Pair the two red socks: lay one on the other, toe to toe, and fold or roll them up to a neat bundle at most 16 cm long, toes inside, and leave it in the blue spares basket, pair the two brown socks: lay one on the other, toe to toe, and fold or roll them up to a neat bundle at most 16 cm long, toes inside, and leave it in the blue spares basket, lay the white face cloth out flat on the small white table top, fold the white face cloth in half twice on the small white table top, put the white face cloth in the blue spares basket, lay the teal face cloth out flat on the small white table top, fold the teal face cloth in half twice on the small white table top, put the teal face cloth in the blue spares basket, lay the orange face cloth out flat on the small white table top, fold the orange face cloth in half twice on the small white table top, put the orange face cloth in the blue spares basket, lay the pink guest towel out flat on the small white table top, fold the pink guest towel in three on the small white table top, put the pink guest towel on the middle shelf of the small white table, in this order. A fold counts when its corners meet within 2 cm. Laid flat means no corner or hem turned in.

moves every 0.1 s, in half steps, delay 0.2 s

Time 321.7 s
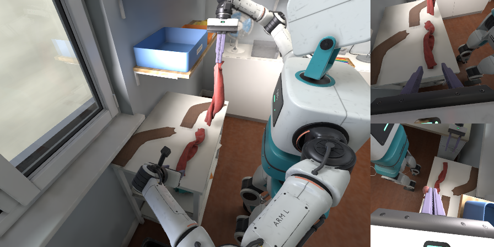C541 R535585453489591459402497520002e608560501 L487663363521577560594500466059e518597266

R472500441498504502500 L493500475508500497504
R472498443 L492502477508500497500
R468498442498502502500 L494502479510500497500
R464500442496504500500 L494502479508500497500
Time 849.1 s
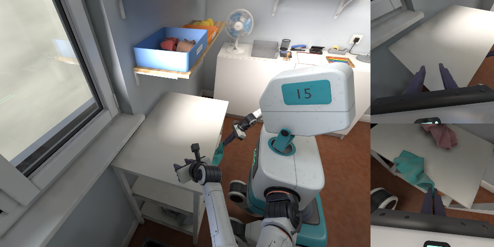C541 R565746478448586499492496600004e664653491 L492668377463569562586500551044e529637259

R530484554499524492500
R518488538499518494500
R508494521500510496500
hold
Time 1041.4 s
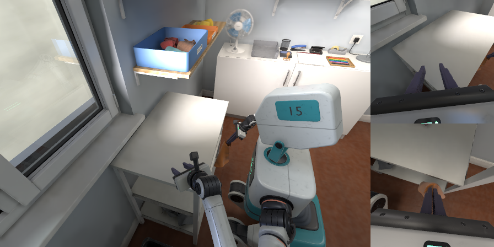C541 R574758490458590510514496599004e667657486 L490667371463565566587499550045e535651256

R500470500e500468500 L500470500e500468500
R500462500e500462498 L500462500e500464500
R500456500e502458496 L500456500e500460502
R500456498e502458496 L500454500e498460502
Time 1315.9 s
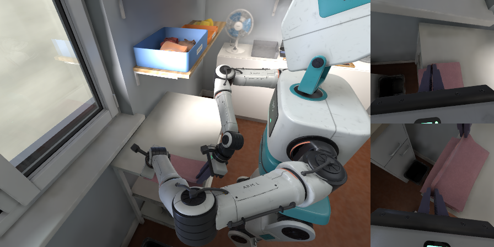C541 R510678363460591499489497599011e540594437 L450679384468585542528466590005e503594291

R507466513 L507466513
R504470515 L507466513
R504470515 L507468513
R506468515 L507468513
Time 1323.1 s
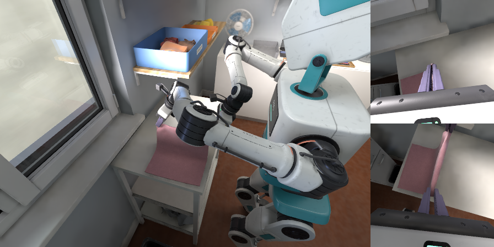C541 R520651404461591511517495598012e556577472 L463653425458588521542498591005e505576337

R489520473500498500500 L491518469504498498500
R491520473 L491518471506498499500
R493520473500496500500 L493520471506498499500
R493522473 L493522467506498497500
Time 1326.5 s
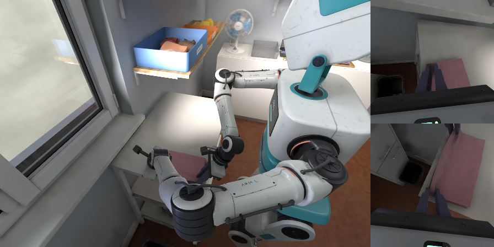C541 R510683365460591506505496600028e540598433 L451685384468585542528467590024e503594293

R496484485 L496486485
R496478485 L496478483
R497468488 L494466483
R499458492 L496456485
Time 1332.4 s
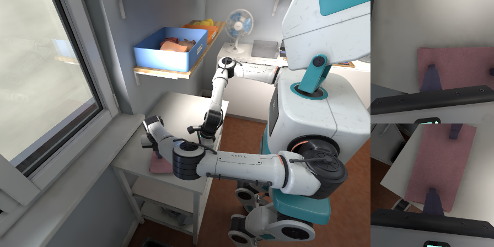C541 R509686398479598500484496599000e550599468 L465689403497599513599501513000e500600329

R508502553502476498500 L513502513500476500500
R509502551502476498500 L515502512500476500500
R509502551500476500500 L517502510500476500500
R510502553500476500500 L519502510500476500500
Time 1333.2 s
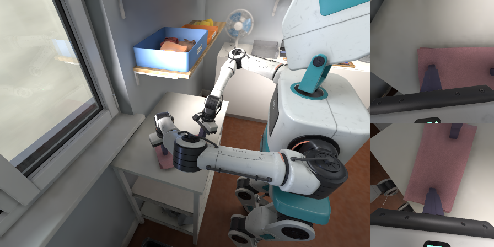C541 R513686420480598492449496586000e567597488 L471689409492599511588502548000e501596332

R509502549500474498500 L529502513500474498500
R511502549502474500500 L531502513500474498500
R511502549502474500500 L533502512500474500500
R511502547500474500500 L537502512500474500500
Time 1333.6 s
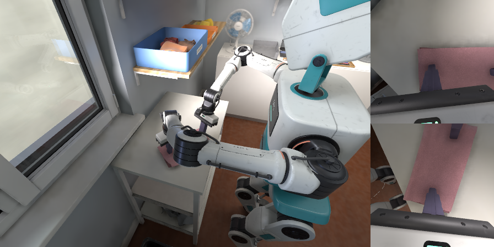C541 R516686431483598488432497574000e576596495 L476689411490599509576501565000e502594334

R511502545500474500500 L539502512500474500500
R511502545500474500500 L541502512500474500500
R511502545502474500500 L543502513500474500500
R513502546502474498500 L545502515500476498500
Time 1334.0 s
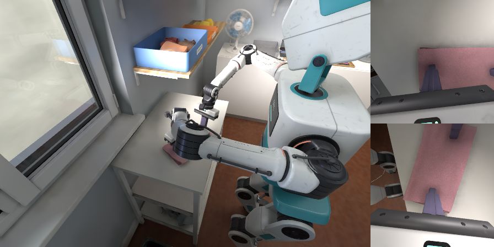C541 R519686441485598485419496559000e584596500 L484689414488599507562502579000e503591338

R513502544500474498500 L547502515500476498500
R516502542500474500500 L549502515500474500500
R518502540500476500500 L551502515500474500500
R518502536500476500500 L553500516500476500500
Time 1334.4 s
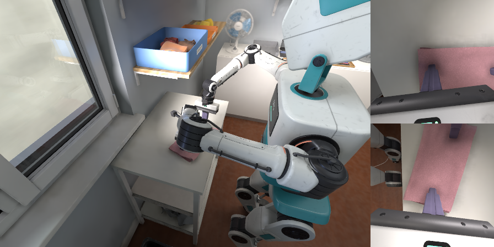C541 R522686451488598483409497542000e591597502 L493689417487599505546501589000e505589343

R518502534502478500500 L553502516498478498500
R517502532502480500500 L551502515500480498500
R514502524500482500500 L541502512500484500500
R510502517500488500500 L529502509500488500500
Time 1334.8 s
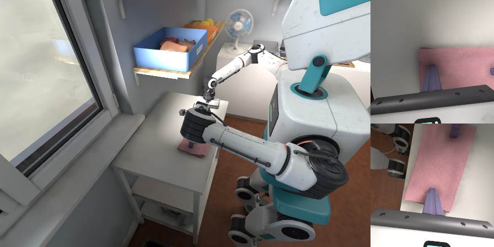C541 R527686460492598481403496523000e597598504 L505689420486599502526501597000e508587351

L515502506
R502502502 L506500503
hold
hold
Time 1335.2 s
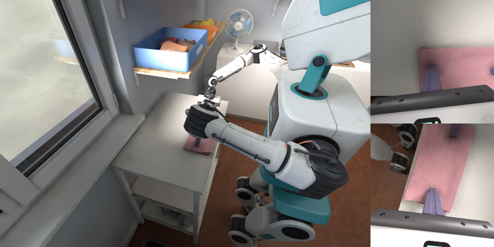C541 R529686463493598480401496516000e599598505 L511689422486599502519501598000e510587353

L506486497
L513472491498502498500
L526468487498504498500
L540472482500506498500
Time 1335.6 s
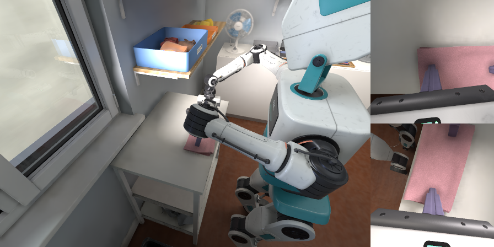C541 R529686463493598480401496516000e599598505 L512687421486599502519501598000e510586353

L552480479500510498500
L557488476498514496500
L557494476498512496500
L557498478498510496500
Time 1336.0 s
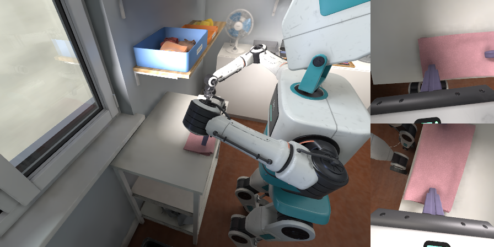C541 R529686463493598480401496516000e599598505 L522681417488599502525501597000e509581350

L553512477
L547526479
L536528484
L525522491
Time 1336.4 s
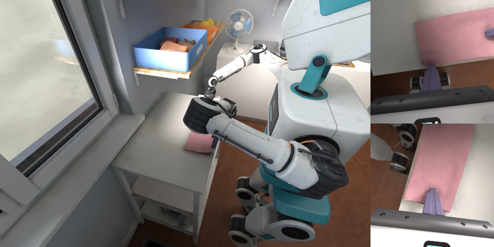C541 R529686463493598480401496516000e599598505 L533683411490599502531501595000e510579350

L513512495
hold
hold
L500508502500500500526
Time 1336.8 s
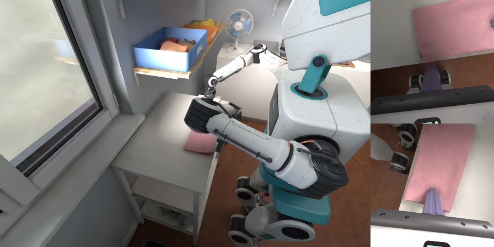C541 R529686463493598480401496516000e599598505 L538687410490600502531501595000e510581352

L500516504
L499518506
L497516508e505506511
L493510505
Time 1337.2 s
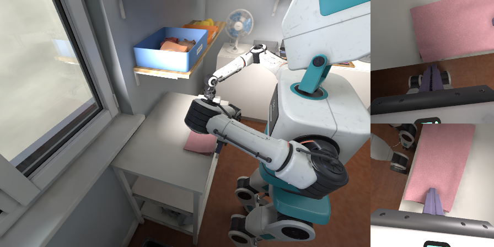C541 R529686463493598480401496516000e599598505 L538689410490600502531501595015e511582353

L490504503
L486500499
L484502498
L484500498
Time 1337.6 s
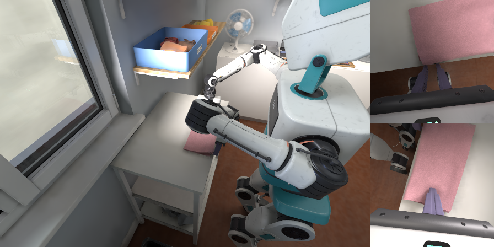C541 R529686463493598480401496516000e599598505 L536691411490600502531501595026e511583354

L484500498
L484500498
L484500496
L490500497
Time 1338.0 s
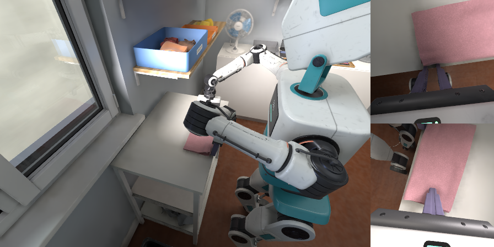C541 R529686463493598480401496516000e599598505 L533691411490600502531501595026e510583352

L494500499
hold
hold
hold
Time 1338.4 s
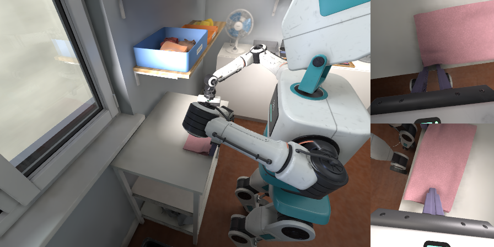C541 R529686463493598480401496516000e599598505 L531691410490600502531501595026e509583350

L504500498
L511500495
L517498494
L519494494
L521486496
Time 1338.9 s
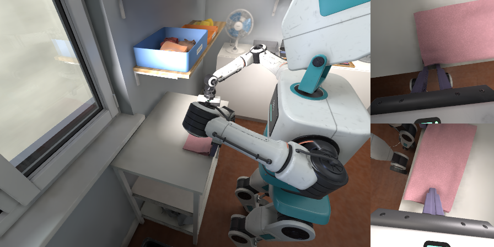C541 R529686463493598480401496516000e599598505 L532691409490600502531501595026e509583351

L518480498
L510486499
hold
hold
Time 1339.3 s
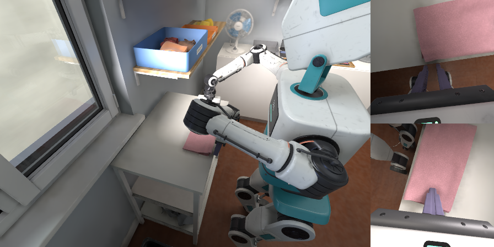C541 R529686463493598480401496516000e599598505 L536687409490599502531501595026e510581351

R504480500500498498500 L494482495500500500489
R508458501500500498500 L487460489500500500482
R510442497500504500500 L474446479
R515438492500510500500 L463444470500504502480
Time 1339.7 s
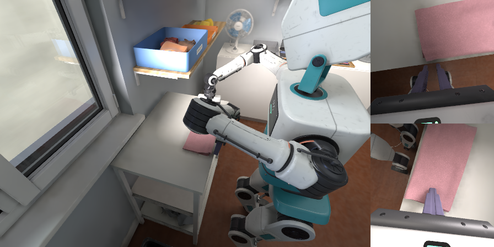C541 R529683463494598480401497515000e599597505 L536684408490599502531501595026e510580350

R517448490498518500500 L459452469502506504500
R517462490496528500500 L461466472501508506495
R513474491496532500500 L468478478501510506500e498476464
R509484493498532500500 L473484485501510506500
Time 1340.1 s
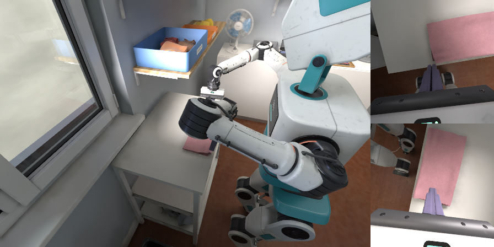C541 R533672461491598480403497526000e605594506 L528673402488599504534501594000e507572339

R509490493498532500500 L477490489501510506500
R509490493496532502500 L483492490501510506500
R507492495496532502500 L487494493501510506500
R505496494498532502500 L487496493503510506500
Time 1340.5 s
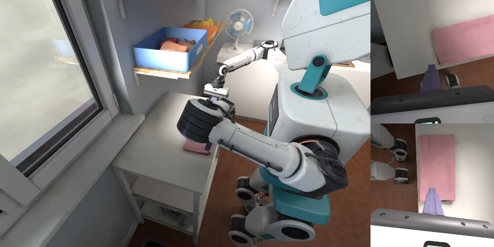C541 R535668460486597481413497549000e611594507 L522670399484599506541501591000e507568332

R505496494498532502500 L487498493503510506500
R507496495498532502500 L487498493503510506500
R507498495498532502500e516496500 L489498493503510506500
R505498494498532502500 L491498493504510504500
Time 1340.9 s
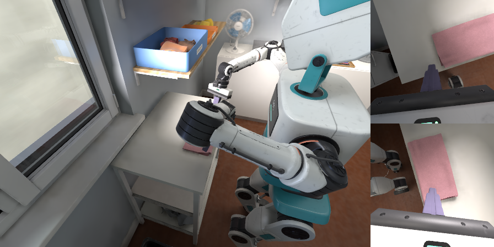C541 R536667459480597484428497569000e616594507 L519669397480597510548501588000e507567328

R502498496500526502500 L492498495502508504500
R502500498500518500500 L492500497502504504500
hold
R500500500500502500500 L498500498
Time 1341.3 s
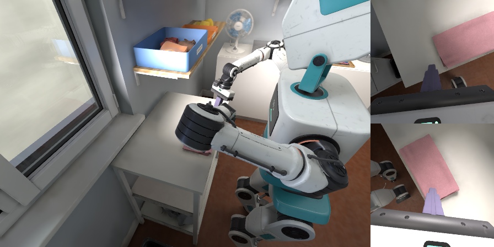C541 R537666458476596488444497583000e620594507 L517669396477596513554501584000e506566325

hold
hold
B500500501
B500500507
B499500517
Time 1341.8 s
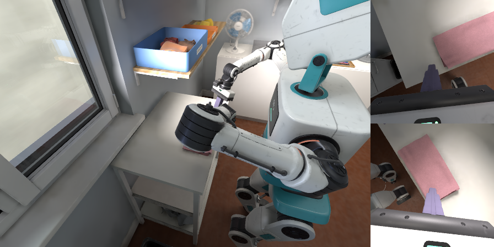C541 R537666458475596488446497584000e620594507 L517669396477596514554501584000e506566324

B498500530
R498500498 B498500542
B498500553
B497500561
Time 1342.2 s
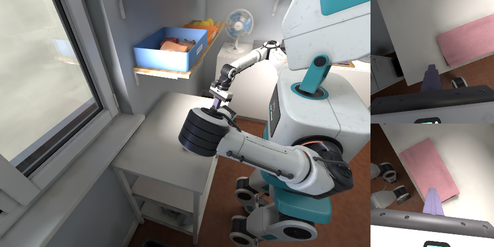C541 R531666453476596486441497580000e608594507 L516669389476596512548501588000e511566316

L500500498 B497500568
R500498498 B497500572
B496499574
B496499574
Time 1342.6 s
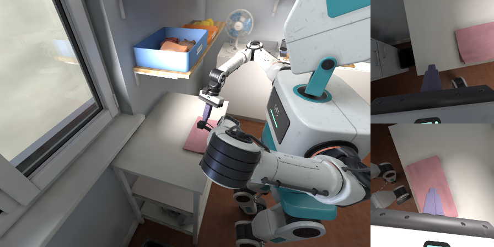C541 R517666436480596482426497567000e581594503 L515669370474596507530501595000e525566296

B497500573
B497500568
B497500561
B497500553
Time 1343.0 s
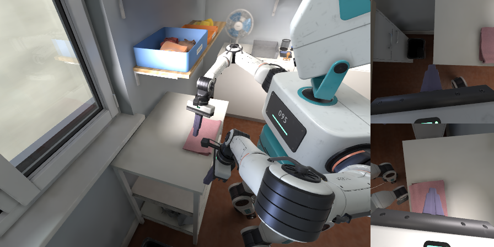C541 R507666416484596478414497551000e559594496 L518669351473596502511501599000e540566283

R500500502 B498500543
R500500502 B499500531
B499500519
L500500502
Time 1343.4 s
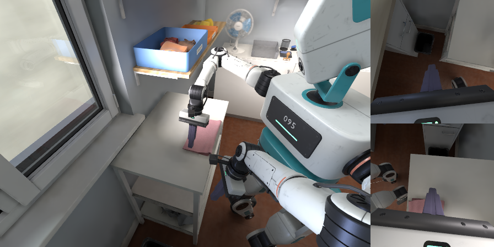C541 R502666398487596476407497537000e540594486 L523669336473596498494501600000e556566272

R502500502 L500500502 B492500501
B478500500
B464500500
B453500500
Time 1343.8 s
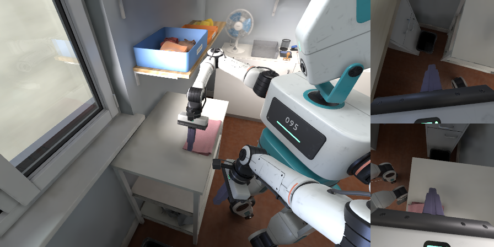C541 R502666395488596476406497533000e537594484 L525669333473596497491501600000e561566271

B445500501
B441500501
B440500501
B443500500
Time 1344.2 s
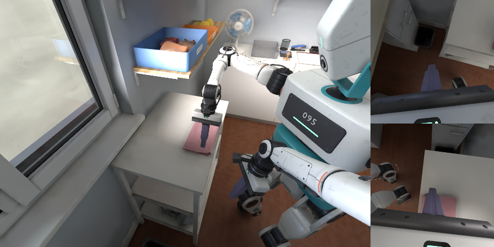C541 R520666401488596475406497533000e556594490 L543669340473596497491501600000e579566277

B451500500
B461500500
B474500501
B487500500
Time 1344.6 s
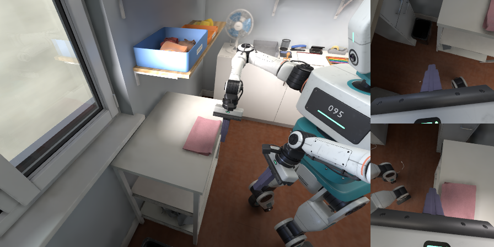C541 R545666409488596475406497533000e579594498 L567668348473596496491501600000e603566285

B497500496
B499500486
B497500474
R502500502 L500498502500502500500 B494500461
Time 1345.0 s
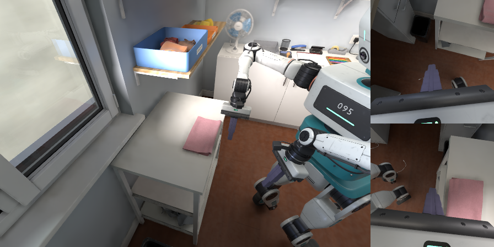C541 R552666411488596475406497534000e587594501 L574669350473596496491501600000e609566288

B491500450
R500500502 L500500502 B490500442
B489501435
B488501429
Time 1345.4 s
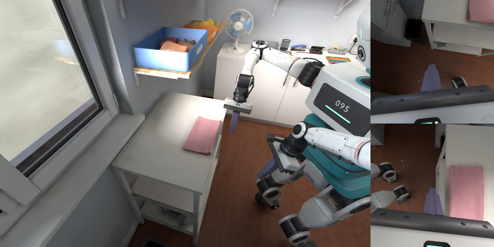C541 R557666424485596477410497544000e602594509 L573669361473596500503501600000e601566295

L500500500 B488501426
R502500502 B488501425
B488501426
R500500500 L500500500 B488500429
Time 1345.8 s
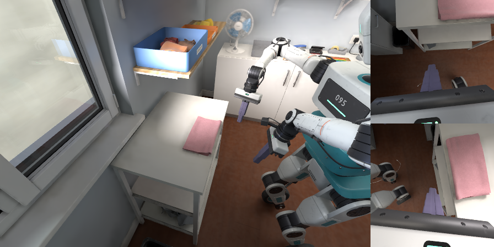C541 R575666450480596481423497564000e645594522 L575669385474596506527501596000e585566316

B490500435
B491501442
B492501451
R498500498 B494500462
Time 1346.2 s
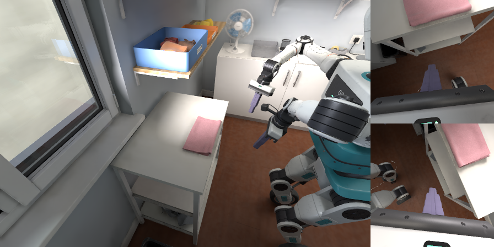C541 R594666467477596485437497577000e671594525 L581669403475596511545501590000e579566330

L500500498 B496500474
B498500486
R498500498
hold
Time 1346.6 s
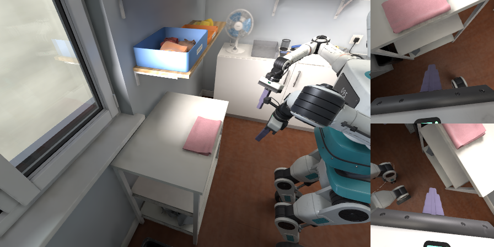C541 R607666475475596488447497585000e690594523 L587669413477596514555501583000e576566342

hold
hold
hold
Le506488505
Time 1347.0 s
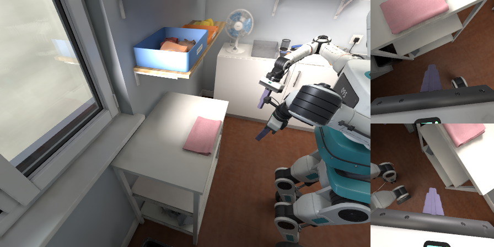C541 R607666475475596488447497585000e691594523 L587669413477596514556501583000e575566342

Le518466516
Le528452523
Le533450526
R498500498498500500500 L498500498500498498500e530458521
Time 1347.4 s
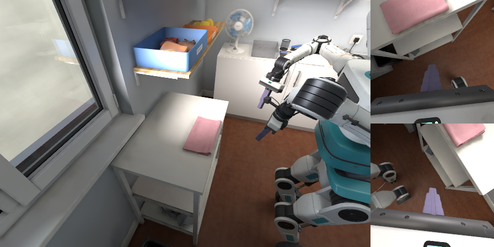C541 R607666475475596488447497585000e691594523 L587669413477596514556501583000e579560345

R489504487488502501500 L487508493503494490500e507486491
R478508476476504501500 L473514487506488485500e484512460
R469506469472508501500 L465516484508484481500e483516452
R465502470472510503500 L467512484512484479500e485518448
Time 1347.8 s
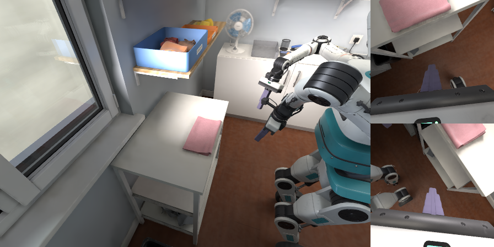C541 R606667474475595482448502586000e691594523 L585670412481597515553497585000e582555346

R463500474473510505500 L469510489514484481500e482526442
R458498477473512507500 L471510491514486483500
R456496479473514507500 L471508493516486484500
R455496485475516507500 L470504495516486484500
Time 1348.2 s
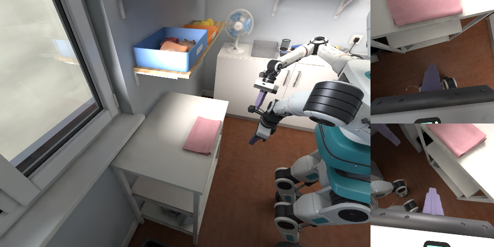C541 R598667468471589465454519587000e688596523 L578672410493597522541483590000e578560335

R453494489477518508500 L470502497518486486500
R451494491477518508500 L468500499519486488500
R450494495479518508500 L468498499519486490500
R452494499481520508500 L466498500521486490500
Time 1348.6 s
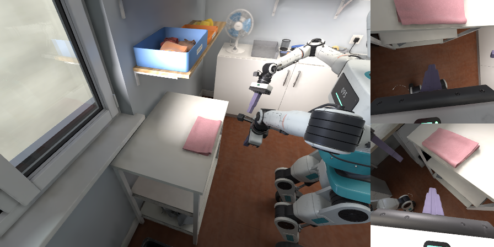C541 R586666465459578452465535587000e684599523 L570673409502593536527465590000e575570319

R452496501481522508500 L464498502521486492500
R452500499481522508500 L464500502521484492500
R451502503481524508500 L462500500523484494500
R453500503481524506500 L460500498523486496500
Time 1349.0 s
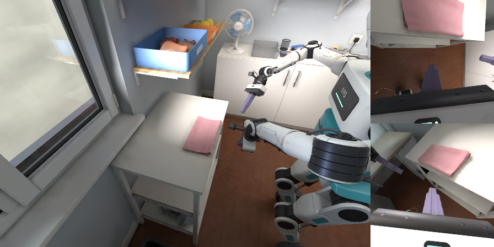C541 R577665466449569449475545586000e682601523 L563673409503587549515452586000e574576311

R455500505483524506500 L462500498522486498500
R455502507483524506500 L462500500522484498500
R459506508483524504500 L462500500522482500500
R463508504484524502500 L462500500522484502500
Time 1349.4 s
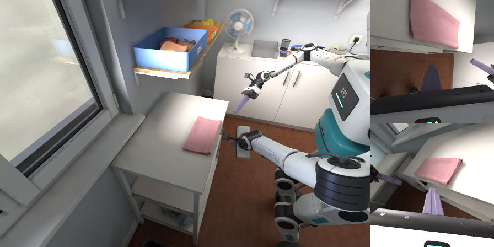C541 R567666467437559450488555582000e679604523 L554673408500578563504437578000e576584302

R468512501484526502500 L464500498522484502500
R470512499484526500500 L464502498520482504500
R474512497484524500500 L467506505519482506500
R474512501484524498500 L475508509519482506500
